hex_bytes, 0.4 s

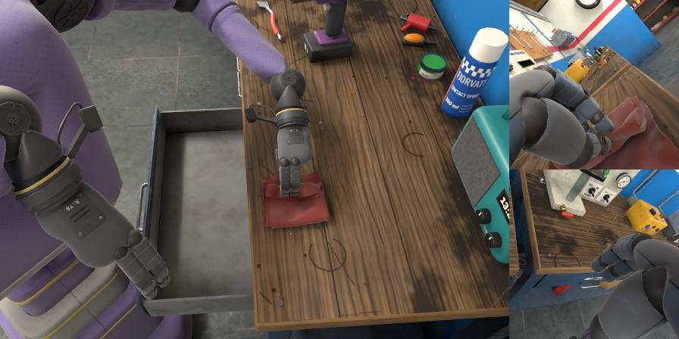R -155 476 219, 0 100 0, 75 0 -66, 83, tips 17 -11 104, 26 92 107, 7 92 107. L 61 695 458, 5 86 -51, -7 51 86, 0, tips 16 -32 106, 26 -43 107, 7 -43 107. Camera 1585, 0 81 59, 100 1 0

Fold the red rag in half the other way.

8008008008008008000008008008008008008008008008008007FF80080080080082D7C3AE58FB8005868CC800606859
